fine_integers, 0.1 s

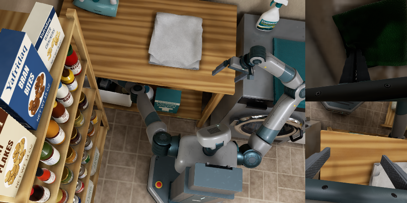R 438 -44 972, 0 31 -95, 0 95 31, 128. L 590 680 238, -7 1 -100, 97 -22 -7, 3. Camera -327 325 2403, 37 0 -93, 12 -99 5
43790,-4392,97178,23,-31014,-4948,12800,59012,68024,23786,-24159,-19219,718,308

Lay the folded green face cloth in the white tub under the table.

43798,-4430,97172,19,-31012,-4963,12800,59072,68078,23297,-24364,-19038,624,454
